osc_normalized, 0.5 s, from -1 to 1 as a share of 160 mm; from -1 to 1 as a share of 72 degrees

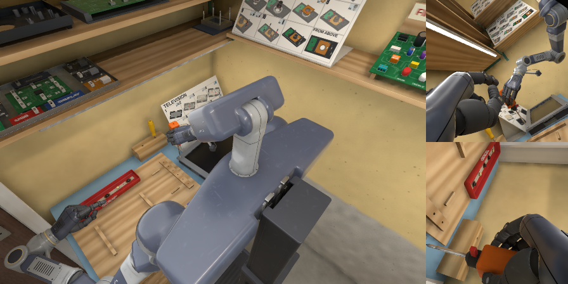R 537 -159 1020, 75 -16 -64, 21 98 -1, 36, tips 15 21 124, 21 72 125, 3 72 126, -13 72 122, -28 85 110. L 430 303 1041, 2 -84 -55, -1 55 -84, 0, tips 32 -78 95, 29 -110 121, 6 -40 64, -10 -38 59, -22 -38 54. Base. Camera -154 294 1828, 49 -49 -72, -72 -70 -1

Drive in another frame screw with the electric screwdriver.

[-0.048, 0.008, -0.046, 0.000, 0.000, 0.000, 0.57, 0.000, 0.000, 0.000, 0.000, 0.000, 0.000, 0.000, 0.000, 0.000, 0.000, 0.000, 0.000, 0.000, 0.000, 0.000, 0.000, 0.000, 0.000, 0.000, 0.000, 0.000, 1.00, 0.000, 0.000, 0.000, 0.000, 0.000, 0.000, 0.000, 0.000, 0.000, 0.000, 0.000, 0.000, 0.000, 0.000, 0.000, 0.000, 0.000, 0.000]
